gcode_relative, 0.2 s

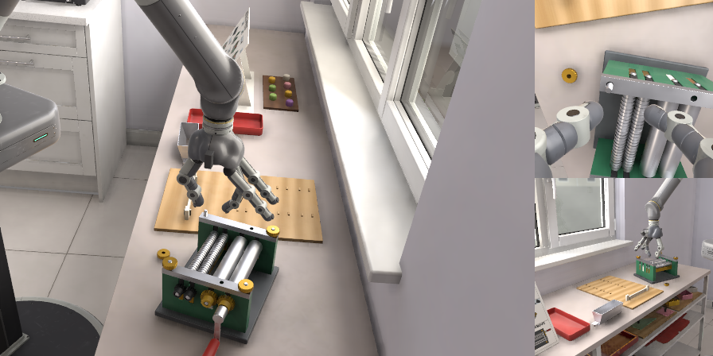R 500 229 178, 0 0 -100, 96 28 0, 40, tips 0 -33 176, 30 125 157, 0 30 178, -30 125 157. Base. Camera 961 -597 858, -32 78 -54, 89 44 10

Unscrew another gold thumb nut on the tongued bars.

G91 G1 X13.0 Y3.9 Z1.0 A-0.3 B0.1 C-20.3 S39.9
